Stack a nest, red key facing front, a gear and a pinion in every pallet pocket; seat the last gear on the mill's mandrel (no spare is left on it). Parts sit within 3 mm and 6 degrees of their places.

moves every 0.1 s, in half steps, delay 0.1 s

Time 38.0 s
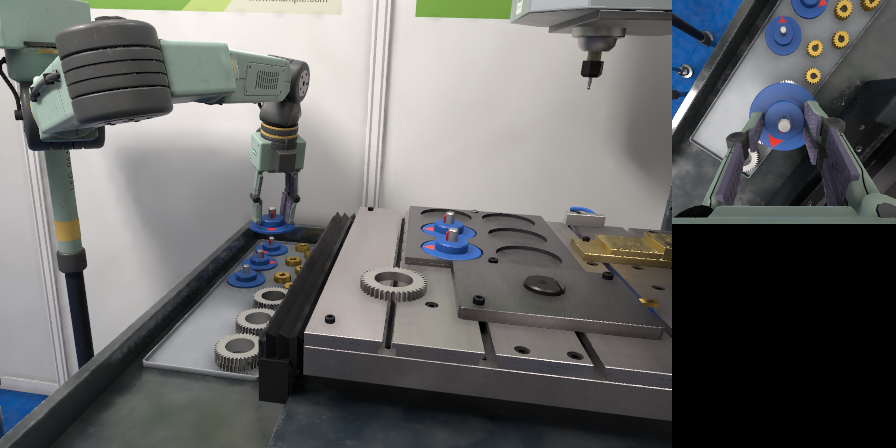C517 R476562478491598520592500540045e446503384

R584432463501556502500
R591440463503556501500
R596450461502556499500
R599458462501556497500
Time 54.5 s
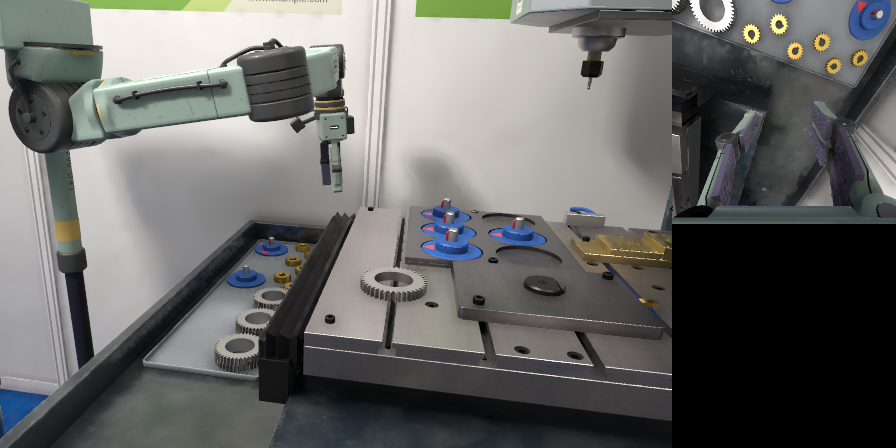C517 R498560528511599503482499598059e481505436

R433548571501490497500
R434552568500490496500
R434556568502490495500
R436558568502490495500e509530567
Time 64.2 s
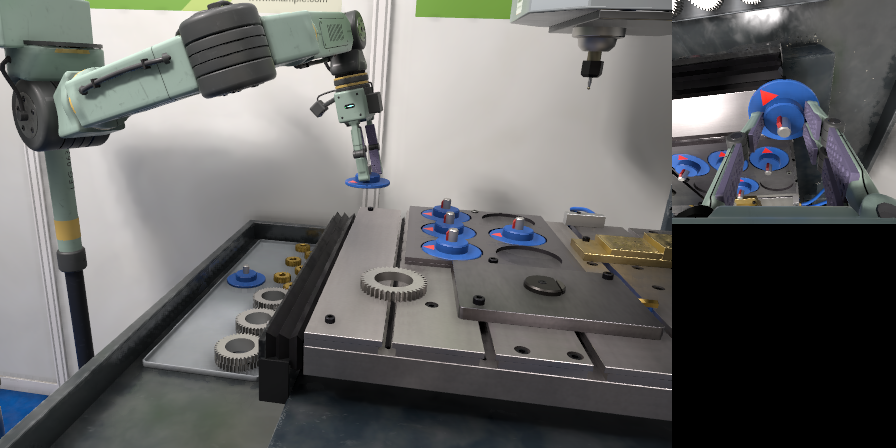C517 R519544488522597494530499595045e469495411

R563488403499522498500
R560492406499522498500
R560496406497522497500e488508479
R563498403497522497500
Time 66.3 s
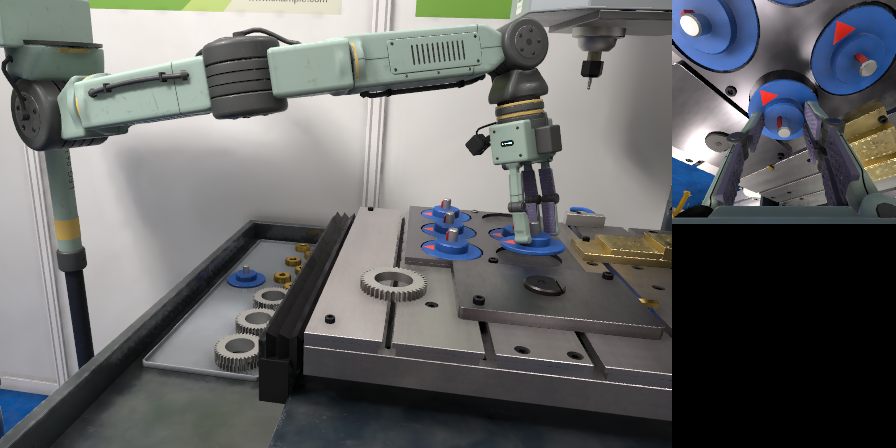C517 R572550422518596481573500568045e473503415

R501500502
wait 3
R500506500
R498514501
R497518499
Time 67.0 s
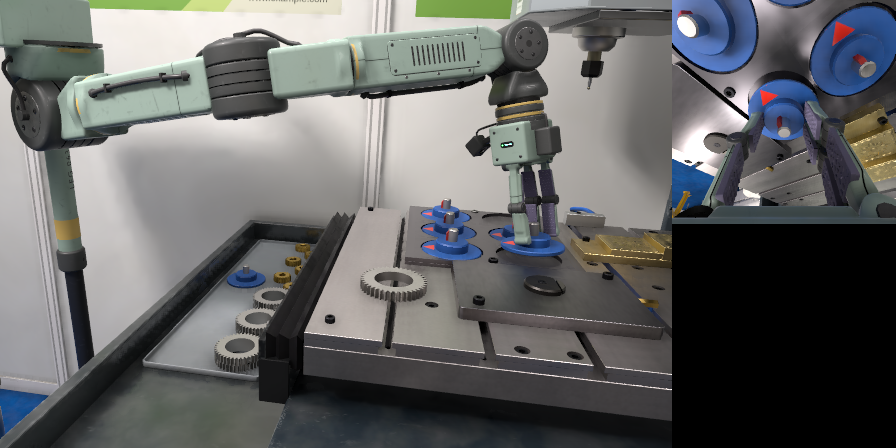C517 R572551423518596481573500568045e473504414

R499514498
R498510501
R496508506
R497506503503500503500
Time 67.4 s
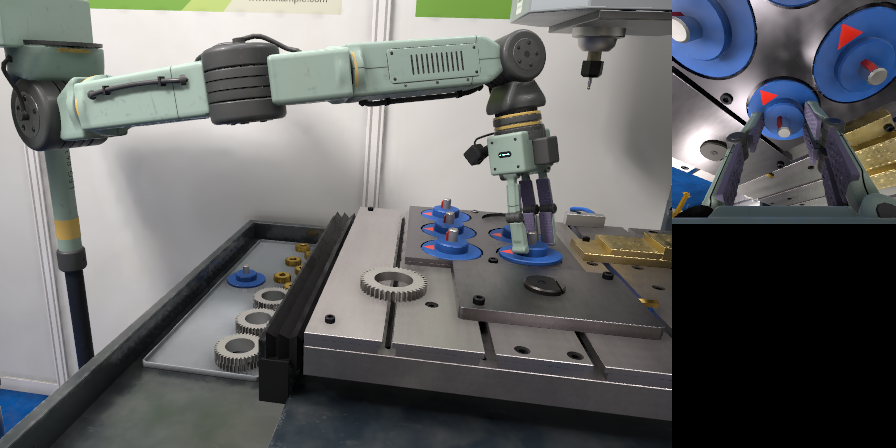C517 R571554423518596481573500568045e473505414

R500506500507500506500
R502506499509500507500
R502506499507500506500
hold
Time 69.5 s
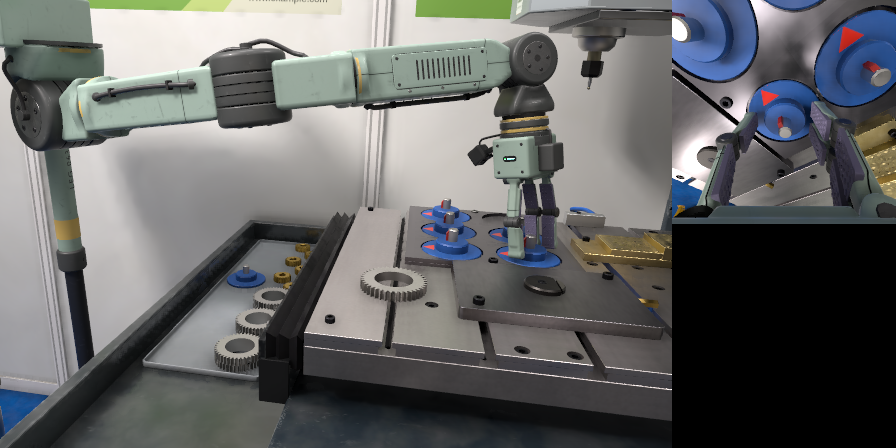C517 R571555422514598486573500568059e474506416

R497454503
R473444523
R446452544
R425470557500502500500
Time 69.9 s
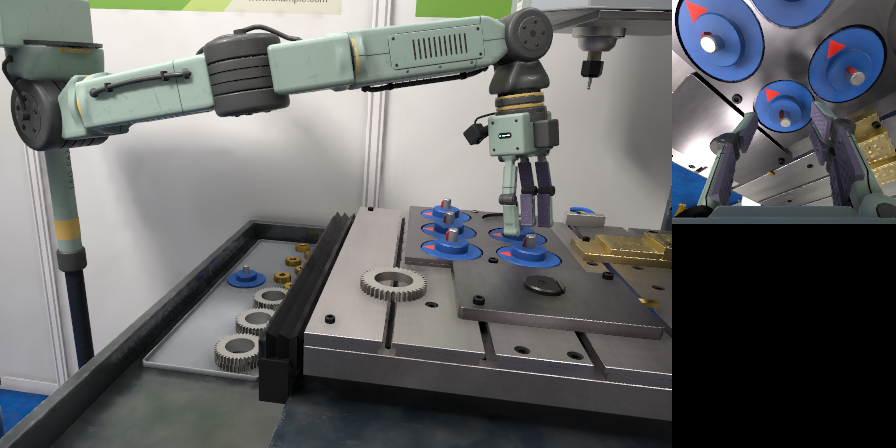C517 R566545427514598486573500568059e471501412

R418488564
R412500571500502500500e467498453
R413502570
R410502573501504502500
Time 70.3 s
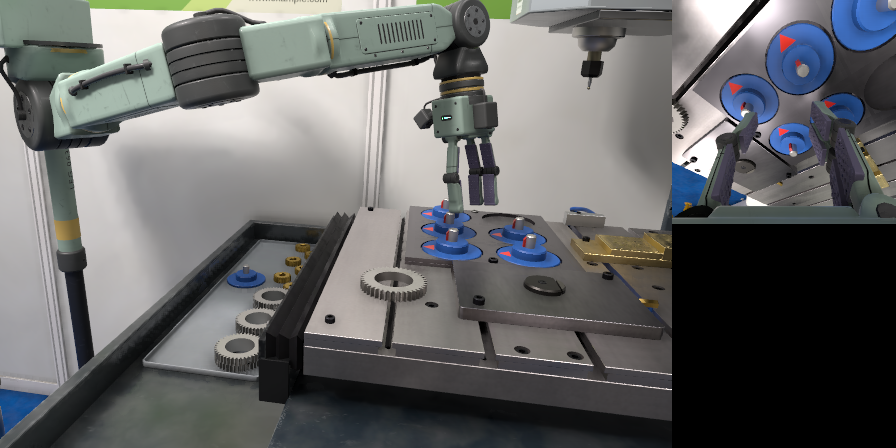C517 R548544441515598485574499567059e464499402

R412500571
R412504571501504502500
R412506571
R412510571501502502500
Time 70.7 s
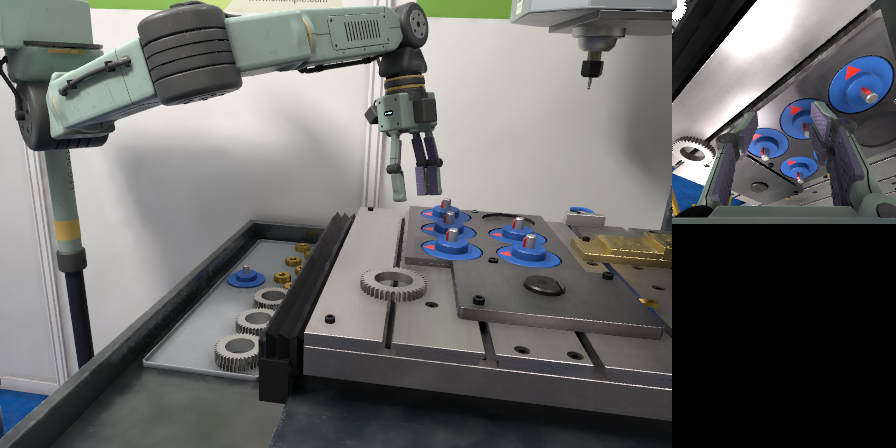C517 R531544454515598484576499565059e461497399

R413514570499502503500
R413518570499504503500
R415522569
R413528570501502502500
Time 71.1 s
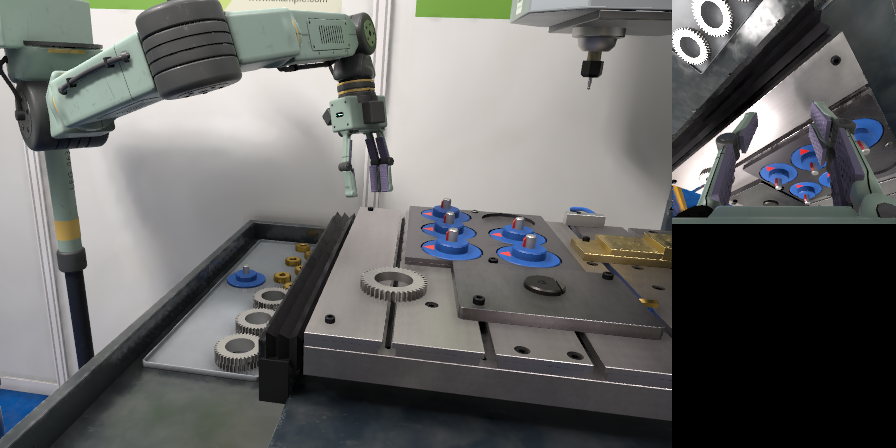C517 R513547468515597483577500564059e460496399

R416532567501502502500
R418536566501504502500e525510527
R418542566e531514535
R423548562500502500500
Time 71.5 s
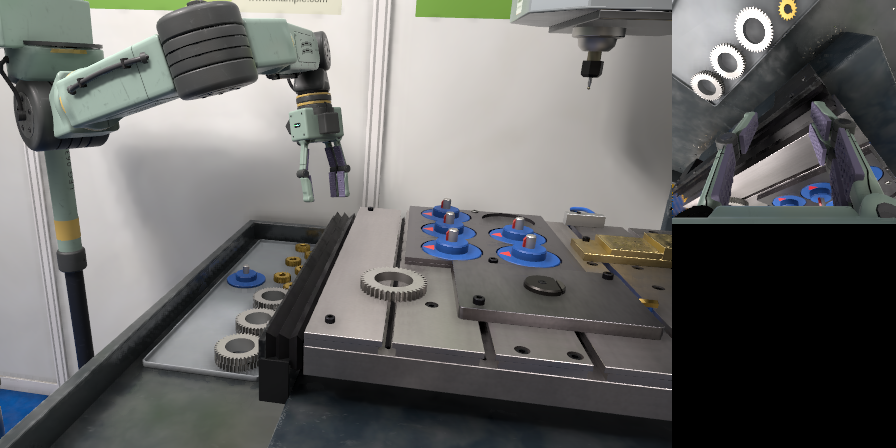C517 R493555484514597482578500562059e466497406

R423556562500502500500
R427560560
R430562557501502502500
R431568555501504502500
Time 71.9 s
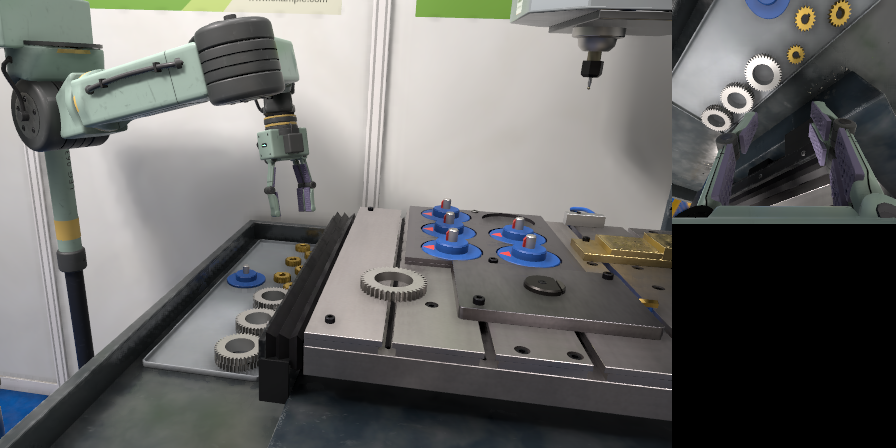C517 R477568496514597481579500561059e474500418

R433568554500504500500
R433572554
R435574553e533546579
R441576547500502500500
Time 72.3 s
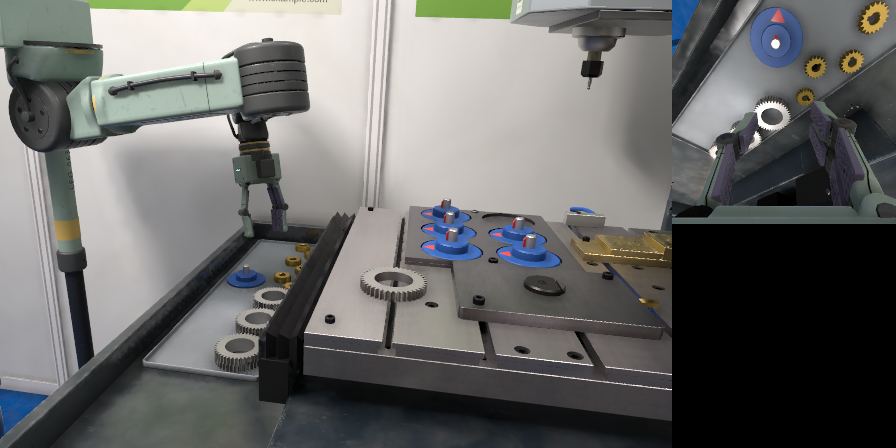C517 R465581506514597480580500559059e479504430

R446574542
R462562530
R481546516
R494526507
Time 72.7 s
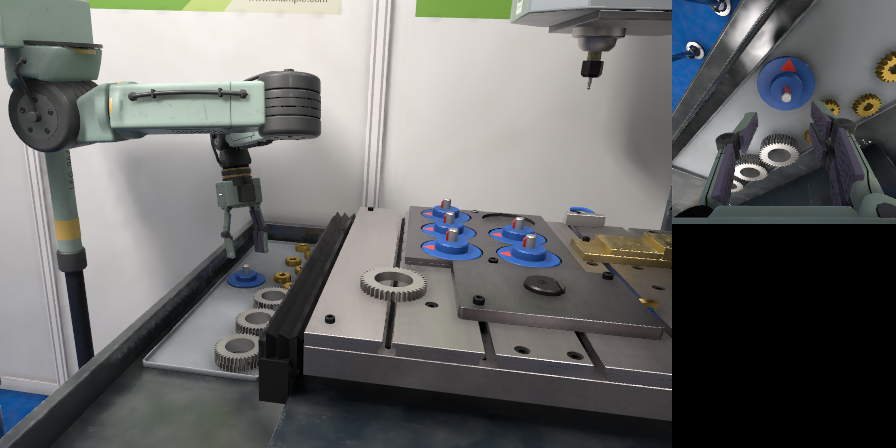C517 R455596513514597480581500559059e484514446

R497508503
hold
hold
R500518506
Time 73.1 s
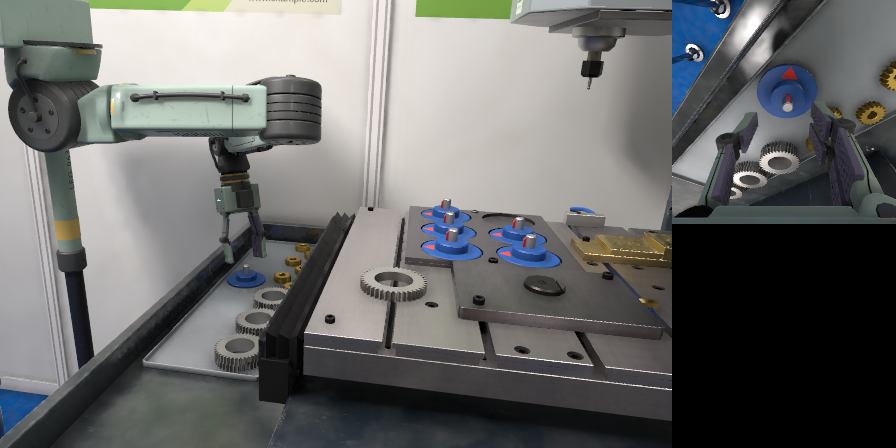C517 R454598514514597480581500559059e484516447

R501536513
R499542509
R499536503
R500524500
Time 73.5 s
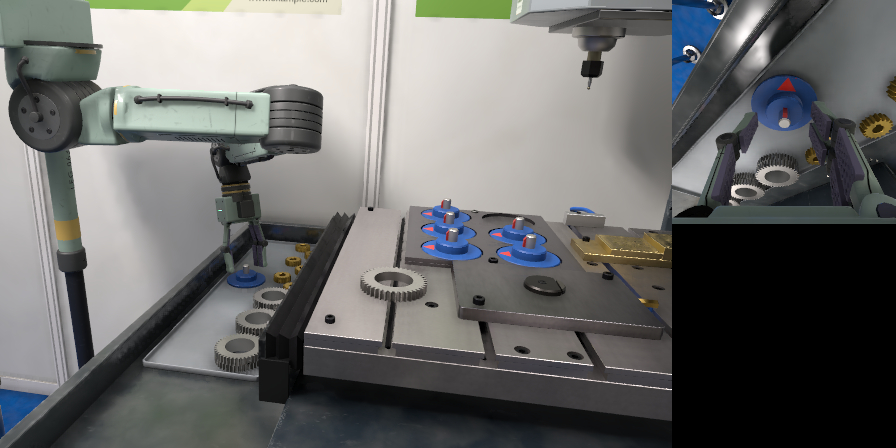C517 R455605516514597480581500559059e485519450

R500512500
R500504500
hold
hold
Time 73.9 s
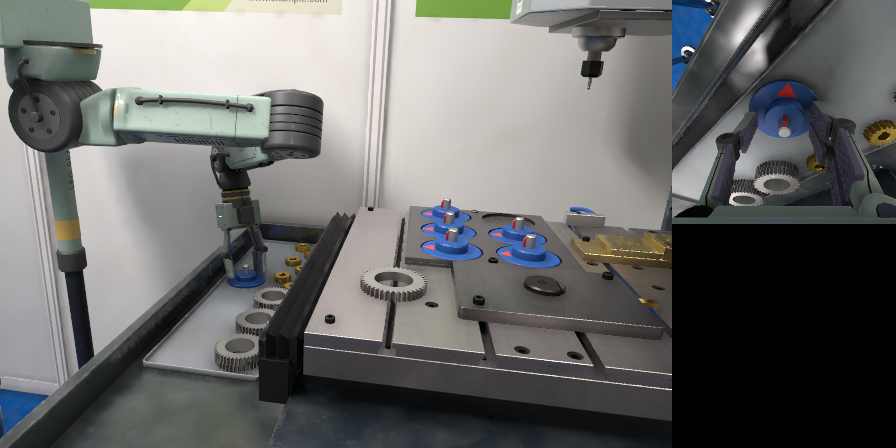C517 R455607516514597480581500559059e485521450

R500500500500500500474
hold
hold
hold
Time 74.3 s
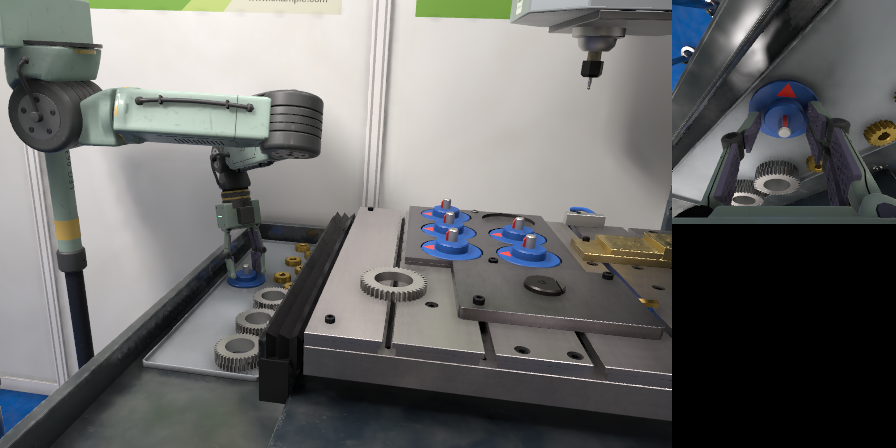C517 R455607516514597480581500559048e485521450

hold
hold
hold
hold
R500476500
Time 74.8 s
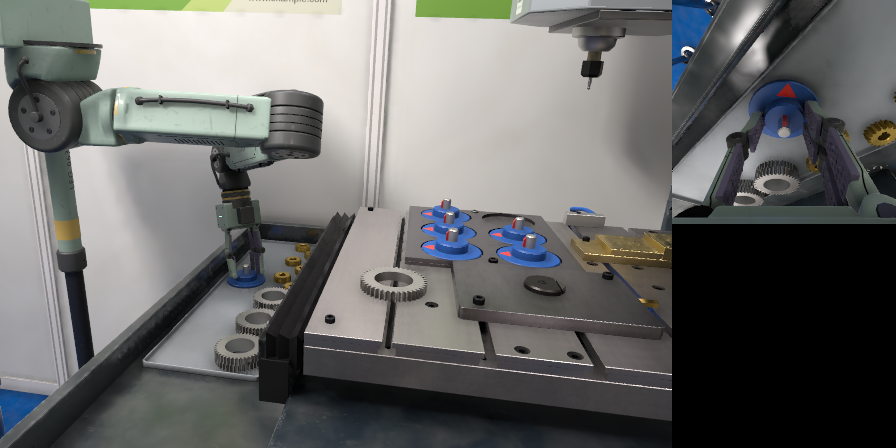C517 R455607516514597480581500559045e485521450

R506450498
R524426495500496500500
R544412492500494500500e492450458
R560408488498488501500e488448453
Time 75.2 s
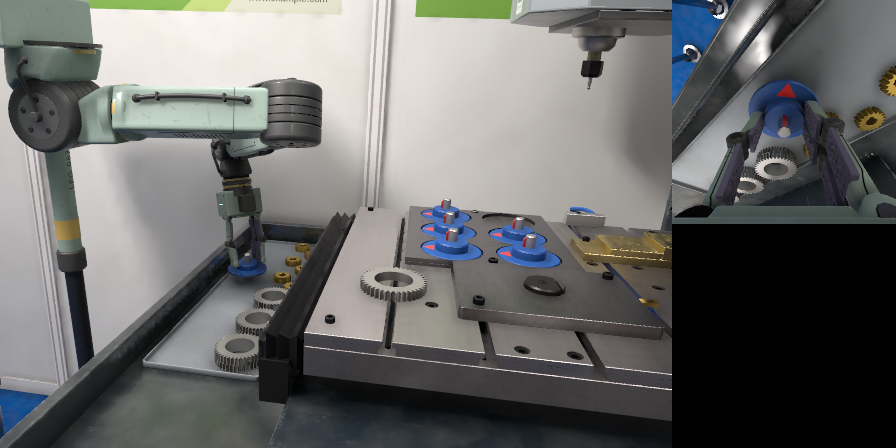C517 R456598515515597481580500560045e484515448

R565412485497484499500e487450449
R571414485497482499500
R575418484499480498500
R577420483499480498500
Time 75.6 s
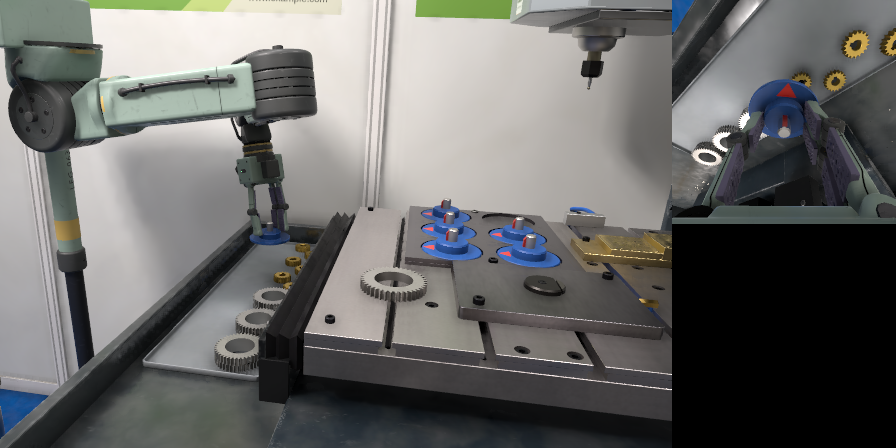C517 R470579512517597482573500568045e481505437

R579420482499480496500
R578424480497482497500
R586426478497480497500
R588432472499480498500
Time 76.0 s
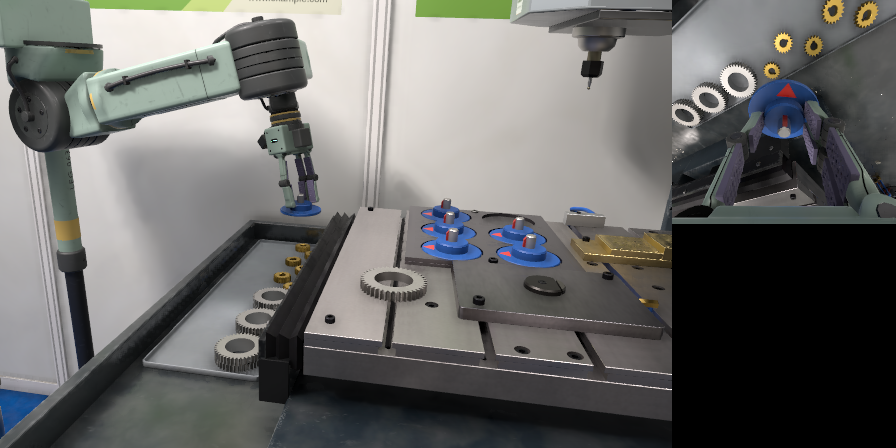C517 R489560508521597484561500579045e476495427

R589440470499480498500
R591446465499480496500
R594452461499480496500
R597460456499480496500
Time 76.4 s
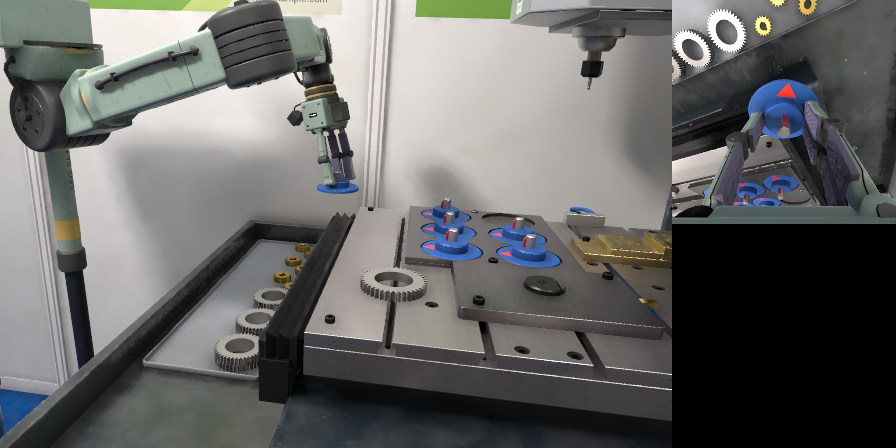C517 R508548502524596487549500587045e473493421

R597468452499480498500
R596478450499480498500
R599484447499480496500
R596492444499480496500
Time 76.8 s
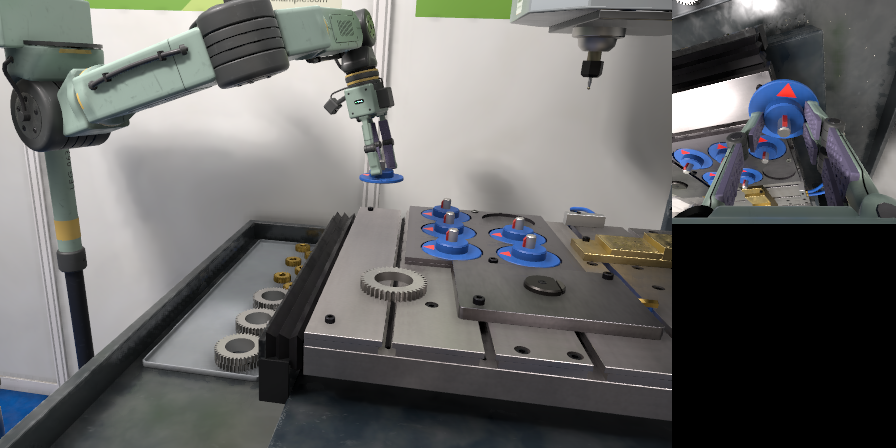C517 R529541491526596490536500593045e472493418

R596498444500480496500
R595502442500480496500e507524497
R596502444499480496500
R597504445499480496500
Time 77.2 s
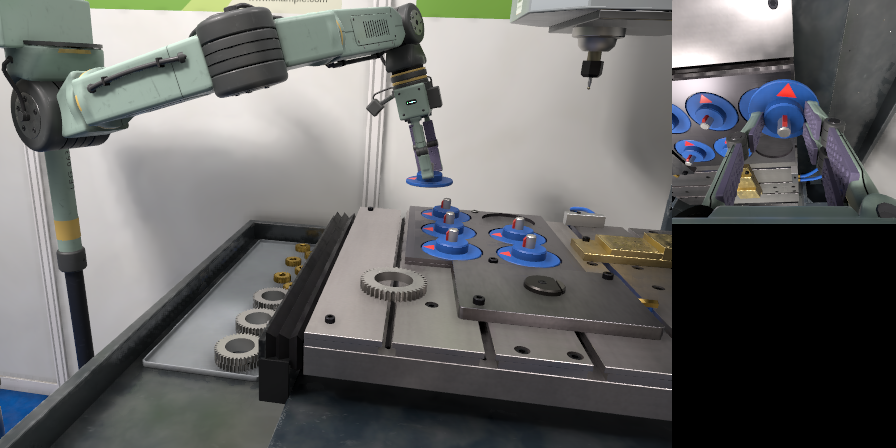C517 R547541481528596494523500597045e472497416

R599510447499480496500
R594524455500484496500
R588534468501488497500
R570538481499492498500
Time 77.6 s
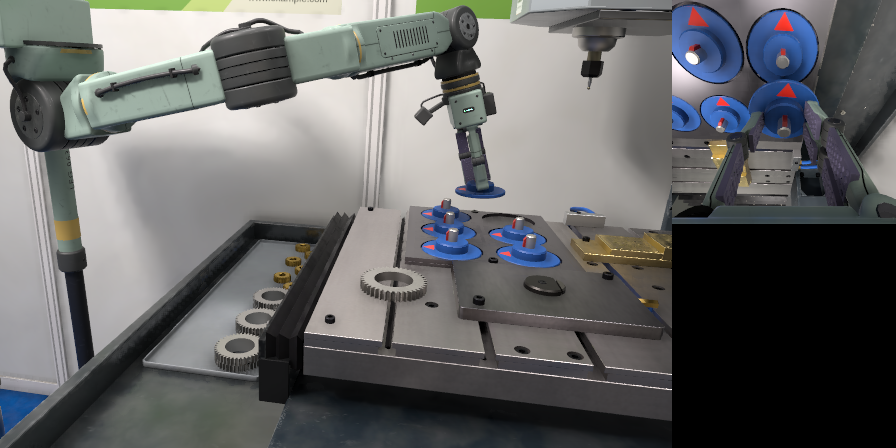C517 R567543470530595498510499600045e476501421

R548532492
R523518500
hold
hold
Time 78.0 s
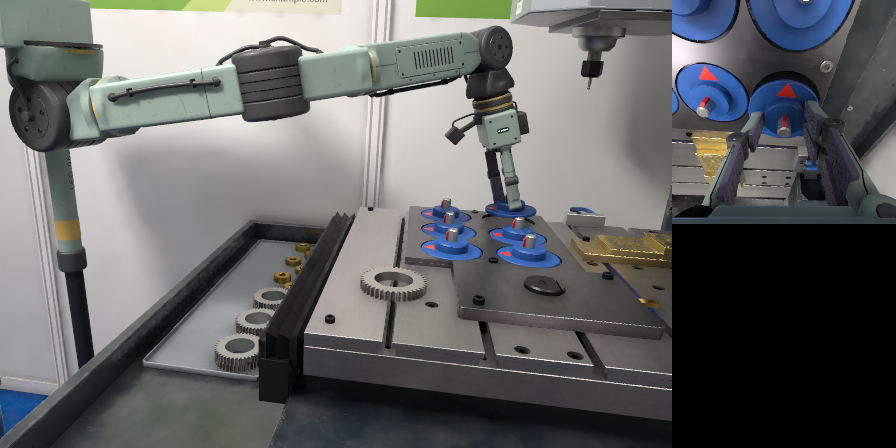C517 R578549467530595498506500600045e479505429

hold
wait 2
R501500502
hold
hold
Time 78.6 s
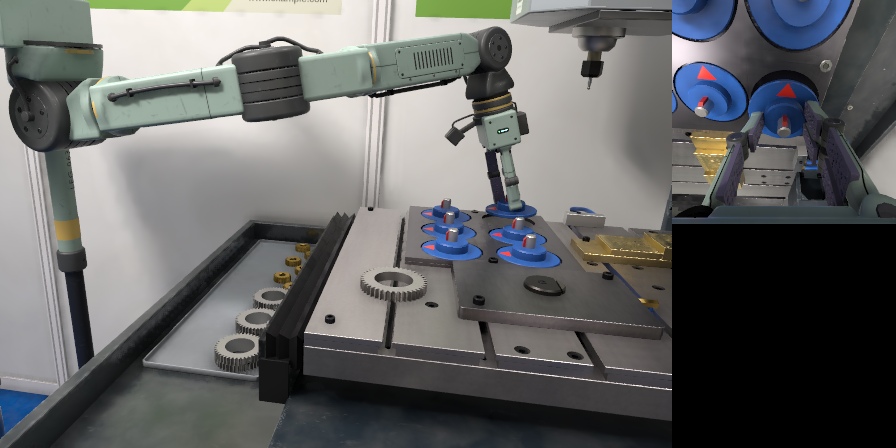C517 R578549467531595498506500600045e479505429

hold
R500508500
R501516502
R500518500
R498514501
